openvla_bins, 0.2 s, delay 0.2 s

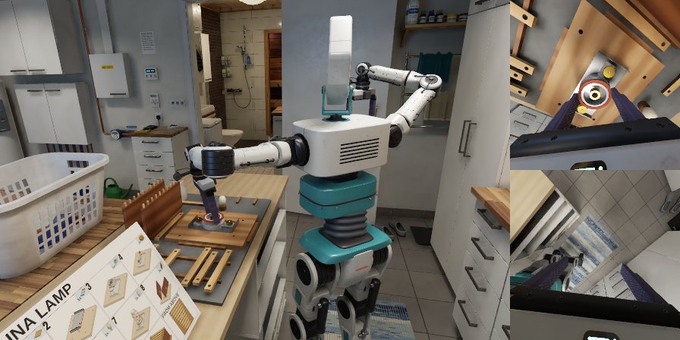R 521 -232 1615, 3 94 33, 91 -16 38, 128. L -165 174 1255, 18 90 40, -45 -28 85, 79. Base. Camera 647, -3 -94 -33

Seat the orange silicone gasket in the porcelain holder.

128 128 128 128 128 128 255 128 132 129 128 128 128 145 128 128 128
